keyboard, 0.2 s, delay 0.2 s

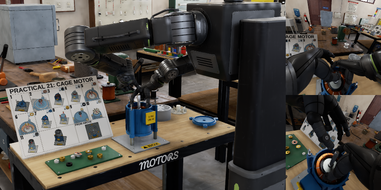R -17 483 1552, -23 92 -31, -82 -1 58, 69, tips 13 0 105, 19 79 106, 3 83 105, -8 34 55, -18 33 50. L -30 405 1544, 54 71 45, 64 0 -77, 43, tips 12 -16 104, 22 -81 105, 5 -63 105, -8 -33 55, -18 -33 50. Base. Camera 1412, 0 27 96, 100 1 0

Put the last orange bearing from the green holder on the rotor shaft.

R> d10 r24 w11 e1 x1 middle 5 -4 1 L> a25 f4 s23 k4 e1 j6 x9 index -1 5 0
